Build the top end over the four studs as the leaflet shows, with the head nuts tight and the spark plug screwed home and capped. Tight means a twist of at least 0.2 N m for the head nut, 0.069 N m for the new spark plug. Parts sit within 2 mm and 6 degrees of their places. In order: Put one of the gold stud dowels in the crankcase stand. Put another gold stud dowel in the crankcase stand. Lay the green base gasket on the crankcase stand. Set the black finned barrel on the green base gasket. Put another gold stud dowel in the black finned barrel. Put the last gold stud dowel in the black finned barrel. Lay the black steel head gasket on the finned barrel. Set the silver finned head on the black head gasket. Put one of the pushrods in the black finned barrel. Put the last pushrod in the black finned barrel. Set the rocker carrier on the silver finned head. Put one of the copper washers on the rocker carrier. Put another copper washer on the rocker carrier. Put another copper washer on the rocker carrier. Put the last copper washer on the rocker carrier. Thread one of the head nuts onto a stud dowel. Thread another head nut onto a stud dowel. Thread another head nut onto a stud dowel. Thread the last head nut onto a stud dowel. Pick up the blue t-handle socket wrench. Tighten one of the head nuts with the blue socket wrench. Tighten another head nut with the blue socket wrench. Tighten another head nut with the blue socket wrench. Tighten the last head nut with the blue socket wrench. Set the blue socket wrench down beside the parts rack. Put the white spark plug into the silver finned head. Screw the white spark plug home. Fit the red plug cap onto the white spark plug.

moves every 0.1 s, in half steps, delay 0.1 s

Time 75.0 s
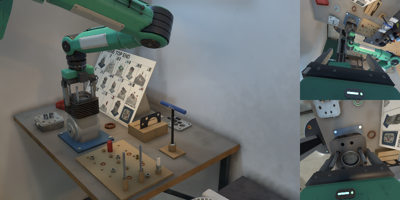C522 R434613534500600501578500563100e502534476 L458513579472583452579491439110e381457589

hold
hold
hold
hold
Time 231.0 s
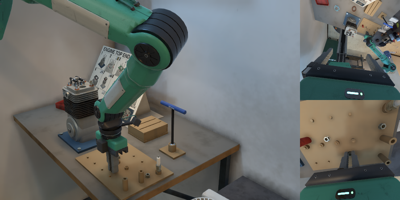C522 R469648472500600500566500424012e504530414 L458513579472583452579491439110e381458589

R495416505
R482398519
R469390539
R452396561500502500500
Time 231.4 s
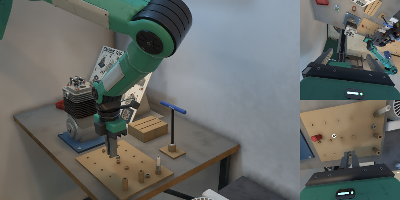C522 R468632474501600500566500425012e505522409 L458513578472583452579491439110e381458589

R438410577
R432420590
R431424597498502500500e515538609
R431424595
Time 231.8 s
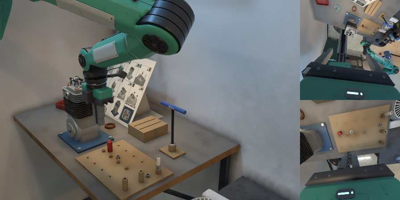C522 R457612490501600500565500424012e507525419 L458513579472583452579491439110e381458589

R430422593500502500500
R430422589
R430422589
R432426588500502500500
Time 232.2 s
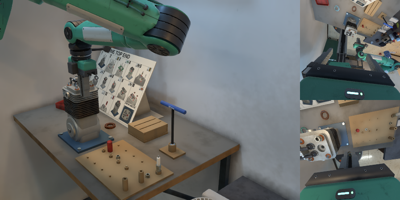C522 R440593512501600500564500423012e507533453 L458513579472583452579491439110e381458589

R435434586
R444456573
R453484555
R469522535
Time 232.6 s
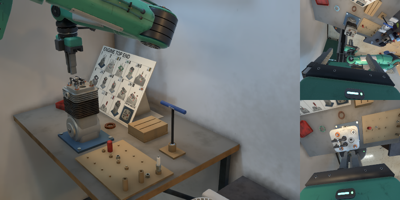C522 R429582528501600500563499422012e503534473 L458513579472583452579491439110e381458589

R482550519
R493550507
R496536501
R498518500
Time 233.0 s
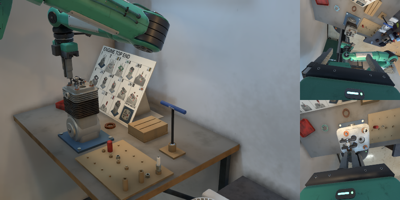C522 R425590533500600499563499422012e499538478 L458513579472583452579491439110e381457589

hold
hold
hold
hold
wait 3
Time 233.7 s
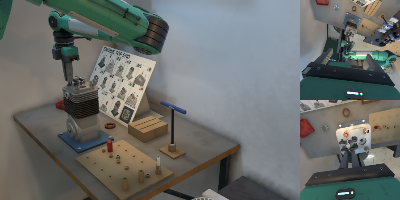C522 R425592534500600500563500422012e498539478 L458513579472583452579491439110e381458589

hold
R498500500
R496502499
hold
R494502499
hold
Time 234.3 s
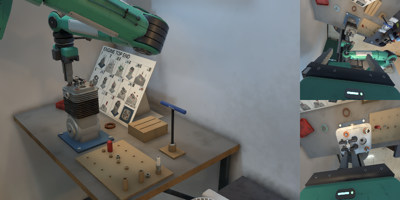C522 R425593534500600500563500422012e498540478 L458513579472583452579491439110e381458589

R496502499
R496502499
R498504498
R498504498
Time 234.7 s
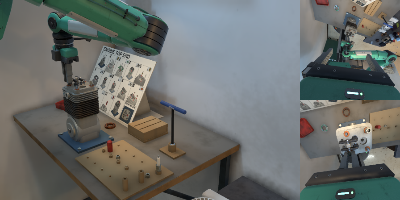C522 R424593534501600500563500422012e498540478 L458513579472583452579491439110e381458589

hold
R496498499
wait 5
R496498499500500500510
hold
hold
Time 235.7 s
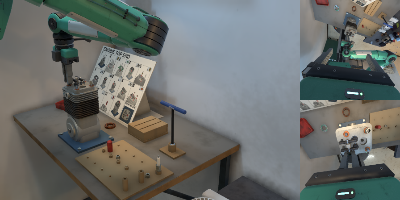C522 R424594534501600500563500422014e498540478 L458513579472583452579491439110e381457589

hold
hold
hold
hold
R498486500
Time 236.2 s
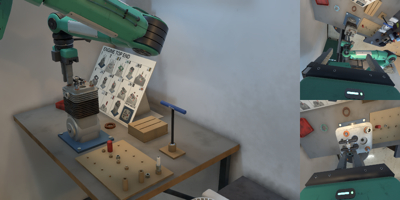C522 R424594533500600500563500422022e498540478 L458513579472583452579491439110e381458589

R498472500
R500450498500504500500
R503438493500508500500
R512448486500516500500
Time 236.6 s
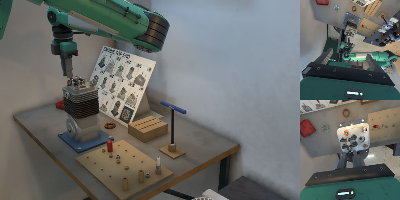C522 R425586533500600500561500421022e499538479 L458513579472583452579491439110e381458589

R523472477500528500500
R536502467500542500500
R544528457500554500500
R550542453500564500500
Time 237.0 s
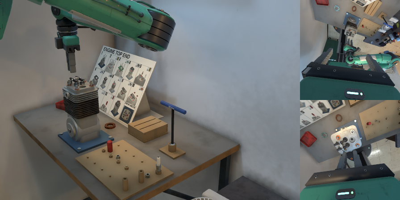C522 R431582528500600500540500408022e502536472 L458513579472583452579491439110e381458589

R554548450500568500500
R555548448500568500500
R557548447500568498500
R555548448500568498500
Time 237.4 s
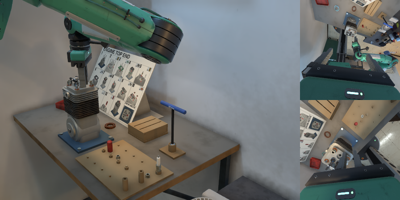C522 R444593517500600500490500401022e505538450 L458513578472583452579491439110e381458589

R553548446500568500500
R553548446500570500500
R555548448500570500500
R557546449500568500500
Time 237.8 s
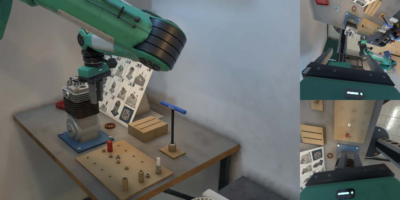C522 R456604505500600500441500419022e505537429 L458513579472583452579491439110e381458589

R556548450500566500500
R548558455500560498500
R541570462500550498500
R527582474500532500500
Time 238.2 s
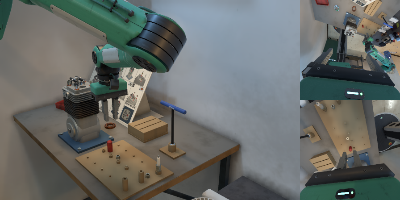C522 R469618494500600500409500459022e502533413 L458513578472583452579491439110e381458589

R514590488500516500500
R503588495500506500500e488534516
R497578496
R495556497
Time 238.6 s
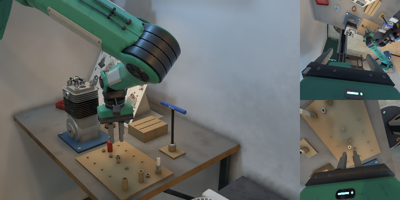C522 R471636492499600500406499466022e500538414 L458513579472583452579491439110e381458589

R496534499
R498514500
hold
hold
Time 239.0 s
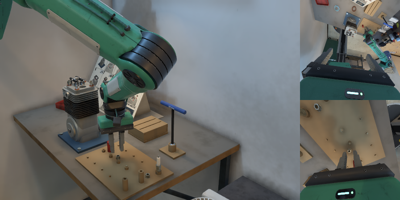C522 R471643492500600500406499466022e498542416 L458513579472583452579491439110e381458589

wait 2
R498506500
R500514500500502498500
R500520500
R502524500
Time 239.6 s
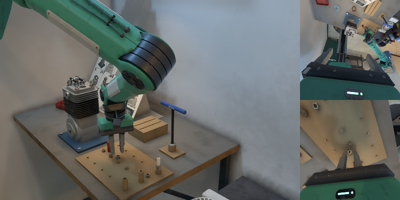C522 R471645492500600500406500466022e497543416 L458513579472583452579491439110e381458589

R500522500
R500514500
R498506500
R498500500
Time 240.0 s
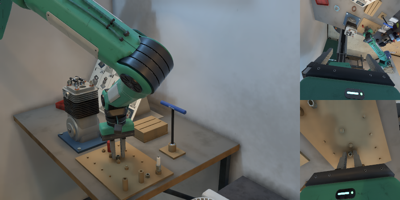C522 R472649492500600500406500466022e496545417 L458513579472583452579491439110e381458589

hold
R498498500500500500488
hold
hold
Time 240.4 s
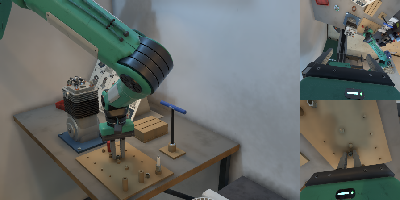C522 R472649492500600500406500466012e496545417 L458513579472583452579491439110e381458589

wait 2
R498496498502500500497
hold
R498498500500500500500
hold
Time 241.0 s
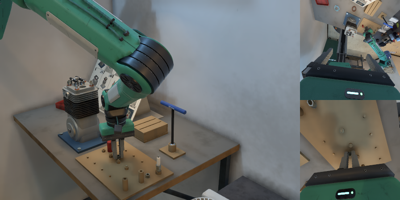C522 R472649492500600500406500466012e496545417 L458513579472583452579491439110e381458589

R498496500
R498486498
R496470501
R483446510
